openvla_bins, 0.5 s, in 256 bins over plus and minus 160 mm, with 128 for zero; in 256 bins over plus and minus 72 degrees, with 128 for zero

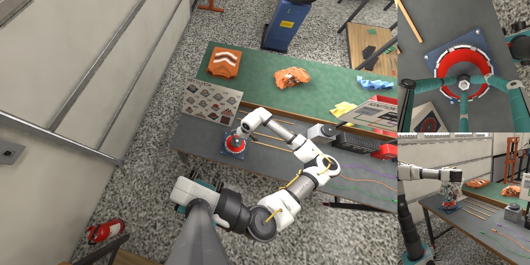R 268 56 1052, 0 37 93, -95 29 -12, 29, tips 0 -22 199, 17 10 199, -18 11 200. Base. Camera 1120, 0 -37 -93

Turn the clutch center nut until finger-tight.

128 128 128 127 90 33 43 128 129 128 128 128 128 128 128 128 128 128 128
